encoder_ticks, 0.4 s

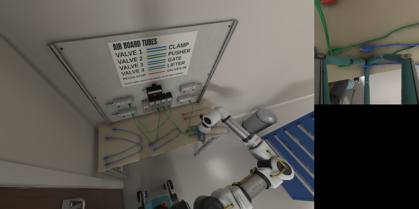R joints 101 87 -85 108 -89 95 -27, 450 -437 -17, 0 -1 -100, -68 -74 0, 11, tips 0 -11 166, 10 3 166, -12 8 168. Torso joints 207. Base. Head -16 53. Camera 212 -31 869, 57 -16 -80, -28 -96 0
3199,3041,1081,3272,1033,3130,1740,11,0,-11,166,10,3,166,-12,8,168,207,0,0,2048,1861,2654

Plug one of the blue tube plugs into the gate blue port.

3199,3041,1081,3272,1033,3130,1740,0,0,-7,164,3,2,163,-2,1,163,207,0,0,2048,1860,2655
